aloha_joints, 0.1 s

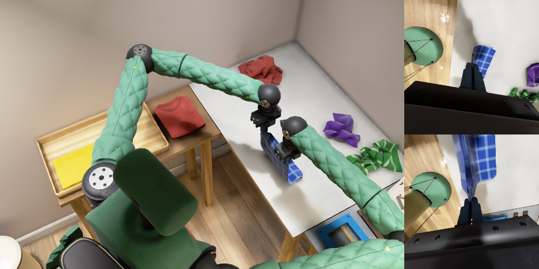R joints 88 38 -89 117 88 -90 9, 664 -61 212, 0 0 -100, 94 -34 0, 4. L joints 93 39 -95 110 -89 86 -39, 722 97 211, 0 0 -100, 94 -34 0, 3. Torso joints 689. Base. Camera -155 -438 1620, 40 41 -82, 68 -74 -4
[1.630, 0.685, -1.666, 1.926, -1.559, 1.494, -0.676, 0.03, 1.535, 0.658, -1.553, 2.040, 1.530, -1.579, 0.154, 0.04, 0.689, 0.000, 0.000, 0.000]

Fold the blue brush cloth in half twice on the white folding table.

[1.634, 0.704, -1.701, 1.967, -1.571, 1.465, -0.656, 0.01, 1.515, 0.654, -1.565, 2.070, 1.506, -1.566, 0.189, 0.06, 0.687, 0.000, 0.000, 0.000]
